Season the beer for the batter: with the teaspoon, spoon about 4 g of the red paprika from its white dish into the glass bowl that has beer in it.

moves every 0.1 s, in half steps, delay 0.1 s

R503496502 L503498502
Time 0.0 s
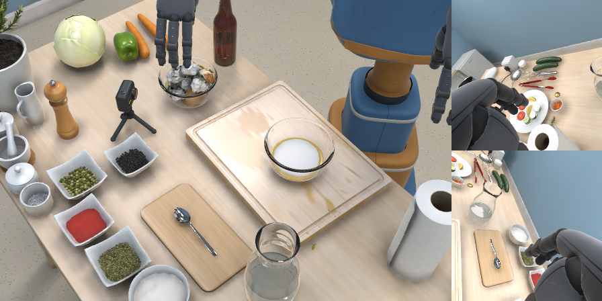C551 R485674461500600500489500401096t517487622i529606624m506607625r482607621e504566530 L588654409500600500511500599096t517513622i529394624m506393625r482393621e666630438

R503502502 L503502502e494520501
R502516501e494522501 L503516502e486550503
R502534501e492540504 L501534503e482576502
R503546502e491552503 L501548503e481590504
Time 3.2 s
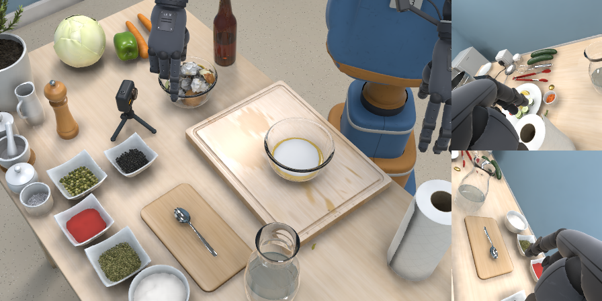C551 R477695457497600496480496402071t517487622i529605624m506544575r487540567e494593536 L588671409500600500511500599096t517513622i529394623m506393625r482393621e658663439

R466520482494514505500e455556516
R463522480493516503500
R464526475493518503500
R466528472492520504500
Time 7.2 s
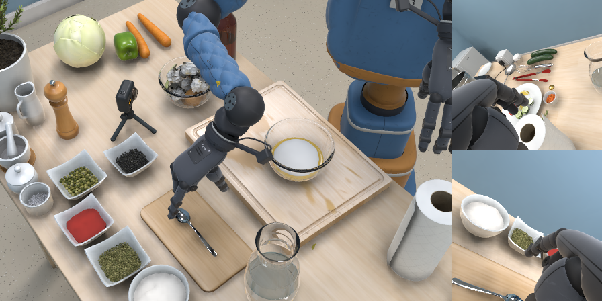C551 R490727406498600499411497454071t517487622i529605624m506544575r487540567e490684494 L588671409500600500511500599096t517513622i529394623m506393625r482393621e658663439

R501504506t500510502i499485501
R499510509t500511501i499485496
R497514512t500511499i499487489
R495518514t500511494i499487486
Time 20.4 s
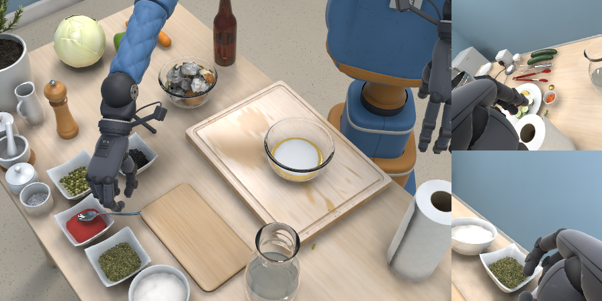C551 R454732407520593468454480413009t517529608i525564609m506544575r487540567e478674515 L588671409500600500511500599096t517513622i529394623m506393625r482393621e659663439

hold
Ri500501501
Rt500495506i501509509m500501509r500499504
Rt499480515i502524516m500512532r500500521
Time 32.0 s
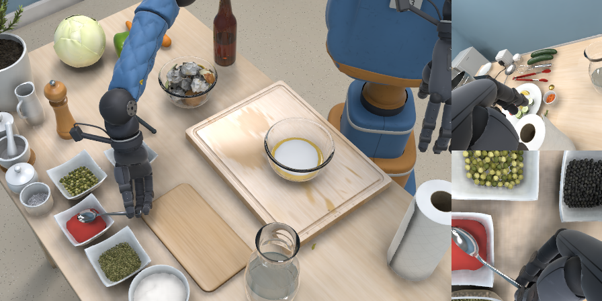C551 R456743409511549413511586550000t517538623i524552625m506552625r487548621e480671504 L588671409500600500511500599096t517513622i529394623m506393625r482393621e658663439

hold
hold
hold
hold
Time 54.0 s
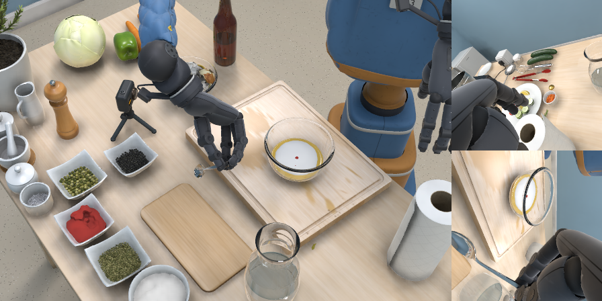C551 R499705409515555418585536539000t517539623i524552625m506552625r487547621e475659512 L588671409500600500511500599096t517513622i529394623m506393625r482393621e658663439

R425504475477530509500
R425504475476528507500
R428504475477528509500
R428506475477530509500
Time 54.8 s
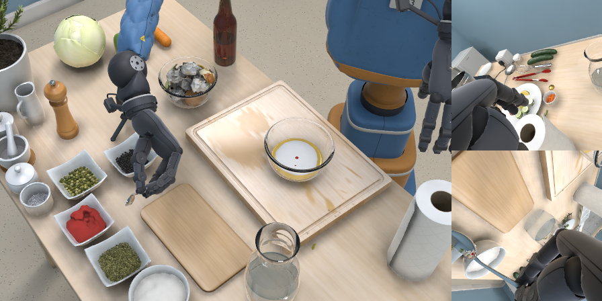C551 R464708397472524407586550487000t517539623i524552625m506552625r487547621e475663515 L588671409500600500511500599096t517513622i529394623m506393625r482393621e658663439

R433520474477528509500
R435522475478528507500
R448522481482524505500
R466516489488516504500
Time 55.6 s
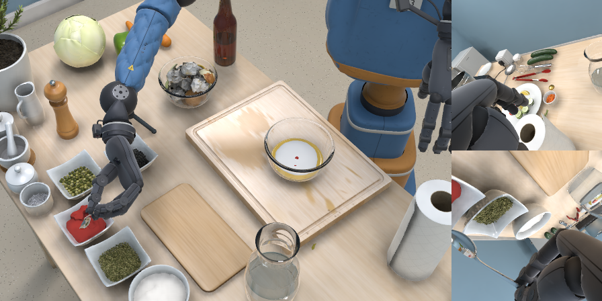C551 R446714390449504414576550458000t517539623i524552625m506552625r487547621e480675509 L588671409500600500511500599096t517513622i529394623m506393625r482393621e658663439

hold
R503500502
R503504502501500498500
R506516502
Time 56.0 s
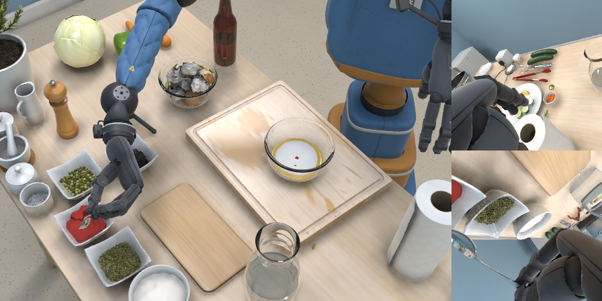C551 R446715390449505414576550458000t517539623i524552625m506552625r487547621e480676509 L588671409500600500511500599096t517513622i529394623m506393625r482393621e658663439

R506528502499502497500
R505536503501502498500t502517493
R503532502505502503500
R505528503508500510500
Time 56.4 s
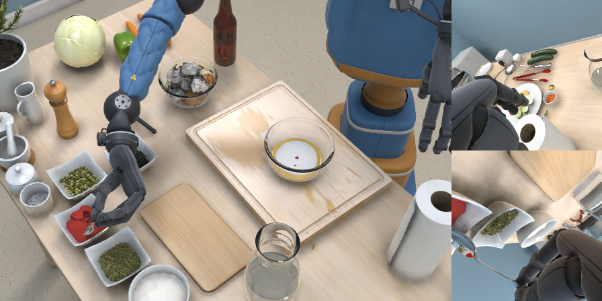C551 R446723390448507415575551458000t517539623i524552625m506552625r487547621e483680507 L588671409500600500511500599096t517513622i529394623m506393625r482393621e658663439

R505526503513498513500
R507524505517496514500
R504518505519492515500
R502514508519490515500
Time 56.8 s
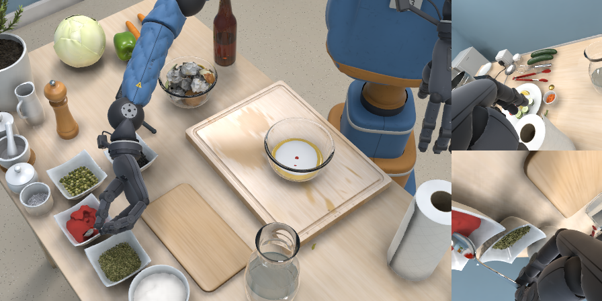C551 R447729391450511414571563467000t517539623i524552625m506552625r487547621e483678505 L588671409500600500511500599096t517513622i529394623m506393625r482393621e658663439

R497510512517492511500
R494506513516494508500
R493504514514494507500
R495500514512494508500
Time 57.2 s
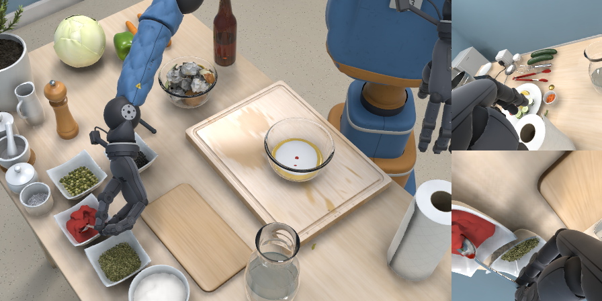C551 R445732393454518413567571479000t517539623i524552625m506552625r487547621e482675503 L588671409500600500511500599096t517513622i529394623m506393625r482393621e658663439

R498498513510496507500
R502496508509496508500
R504496508511494512500
R510492507511492515500
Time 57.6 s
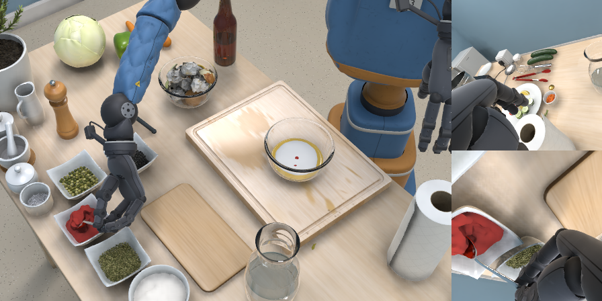C551 R445732394456521413563577487000t517539623i524552625m506552625r487547621e481672503 L588671409500600500511500599096t517513622i529394623m506393625r482393621e658663439

R514492505514490519500
R518494505515488520500
R521494505517486524500
R523492506519484525500
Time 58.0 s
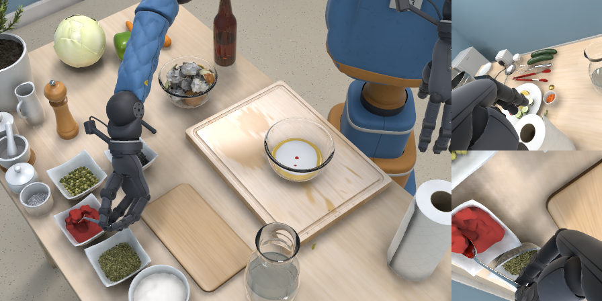C551 R448732395461525411550587502000t517539623i524552625m506552625r487547621e480667502 L588671409500600500511500599096t517513622i529394623m506393625r482393621e658663439

R522490507519484525500
R518490510519484525500
R517488511516484526500
R513484513515486525500e497480498
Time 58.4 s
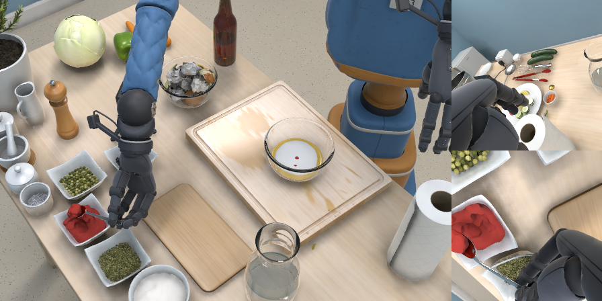C551 R452731397467530411531593519000t517539623i524552625m506552625r487547621e479663502 L588671409500600500511500599096t517513622i529394623m506393625r482393621e658663439

R510480514515488525500
R507478512513490521500
R505478511511492520500
R503480509509494516500
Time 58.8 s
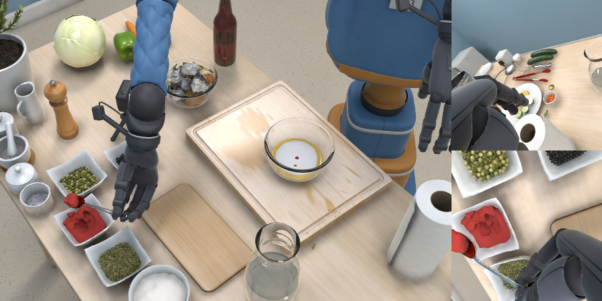C551 R453727399468533411514594530000t517539623i524552625m506552625r487547621e478659503 L588671409500600500511500599096t517513622i529394623m506393625r482393621e658663439

R504484508505496511500
R504488505503498507500
hold
hold
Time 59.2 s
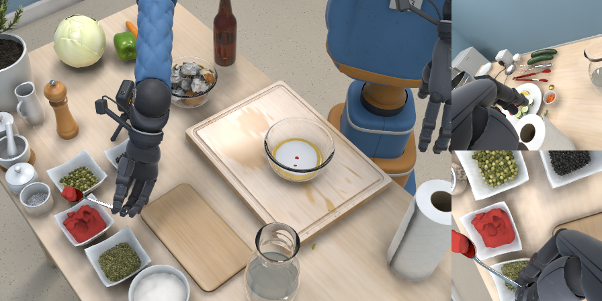C551 R453725400468534411508594533000t517539623i524552625m506552625r487547621e478659503 L588671409500600500511500599096t517513622i529394623m506393625r482393621e658663439

hold
hold
hold
R505496503
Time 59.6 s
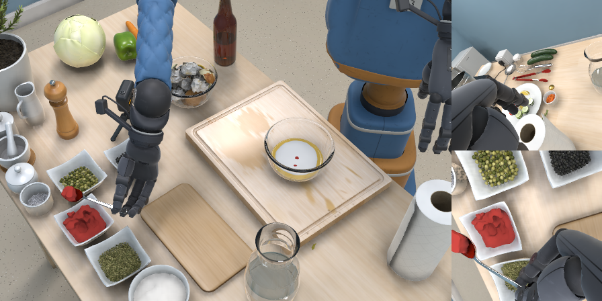C551 R453725400468534411508594533000t517539623i524552625m506552625r487547621e478659503 L588671409500600500511500599096t517513622i529394623m506393625r482393621e658663439

hold
R503496502
hold
hold
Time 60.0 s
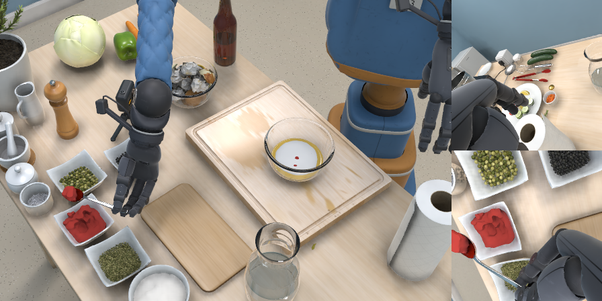C551 R453725400468534411508594533000t517539623i524552625m506552625r487547621e478659503 L588671409500600500511500599096t517513622i529394623m506393625r482393621e658663439

R509494504
R517492507
R529488510
R541486514501502498500
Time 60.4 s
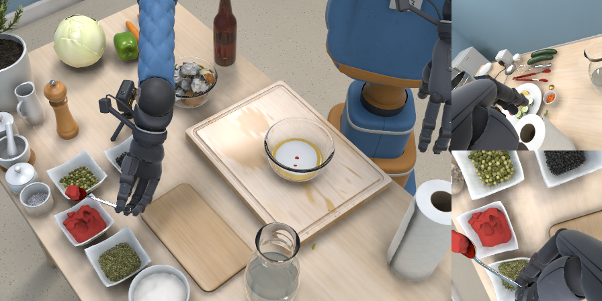C551 R456725401468534411508594533000t517539623i524552625m506552625r487547621e477658505 L588671409500600500511500599096t517513622i529394623m506393625r482393621e658663439

R556482517501504498500
R569478520501504498500
R579476523501504498500
R585476524501506498500
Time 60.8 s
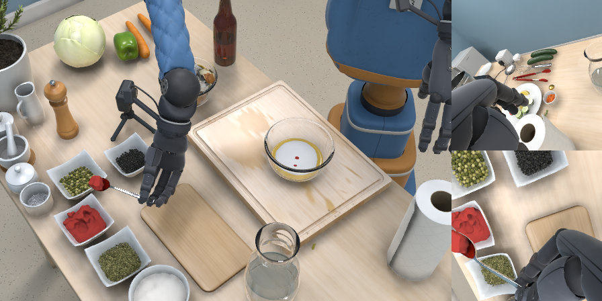C551 R470721405466536413511593534000t517539623i524552625m506552625r487547621e476657508 L588671409500600500511500599096t517513622i529394623m506393625r482393621e658663439

R585478524501506498500
R584480526501506498500
R587484525501504498500e503498488
R587486525501504498500t504517493i499487494e506498480
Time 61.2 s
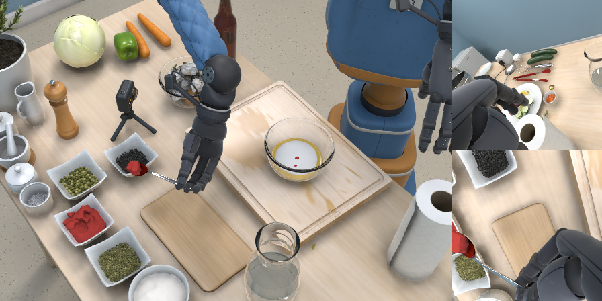C551 R489717410463537415513593534000t517539623i524552625m506552625r487547621e476656507 L588671409500600500511500599096t517513622i529394623m506393625r482393621e658663439

R587490525501506498500e509502472
R587494525501506498500e511504466
R587494525501504498500e515512464
R587494525501504498500e518514459
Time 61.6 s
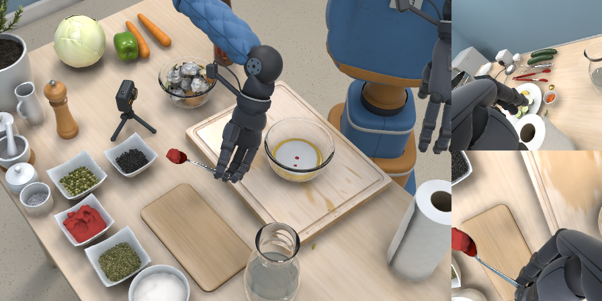C551 R507716416460538416516593534000t517539623i524552625m506552625r487547621e478657501 L588671409500600500511500599096t517513622i529394623m506393625r482393621e658663439

R587496528502506497500e522512454
R586496527502506497500e524512451
R587496525501506498500
R587498525503504499500
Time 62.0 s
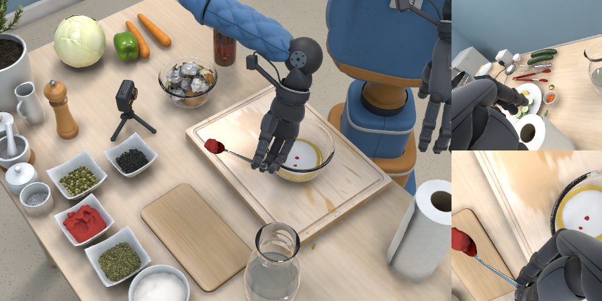C551 R525716421457539419519592535000t517539623i524552625m506552625r487547621e484660491 L588671409500600500511500599096t517513622i529394623m506393625r482393621e658663439

R587496525501504498500
R584496526501506498500
R581498526501506498500e549516442
R578500524501504498500e553514444
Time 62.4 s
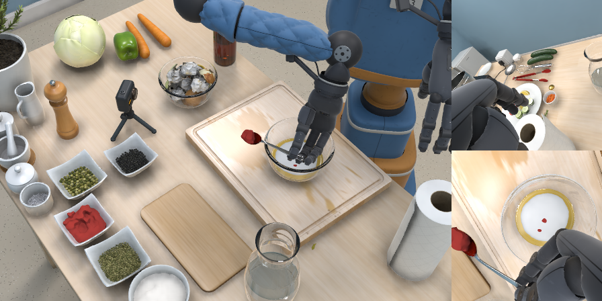C551 R543716427455541421522591535000t517539623i524552625m506552625r487547621e493664478 L588671409500600500511500599096t517513622i529394623m506393625r482393621e658663439

R575502522501504498500
R572504522502504497500
R566502521501504498500
R560502519501504498500e554502460
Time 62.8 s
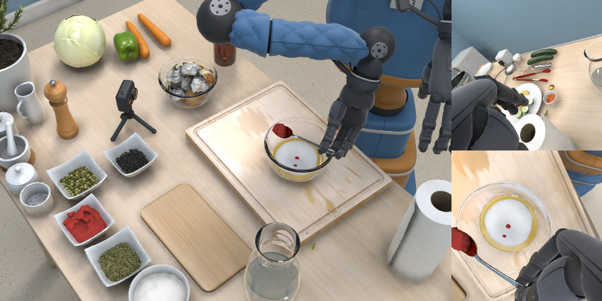C551 R558717431453542423524591535000t517539623i524552625m506552625r487547621e505669468 L588671409500600500511500599096t517513622i529394623m506393625r482393621e658663439

R550502515e544488464
R538500512500502500500e535492473
R528500509e528492480
R517498507t502516493e516490487
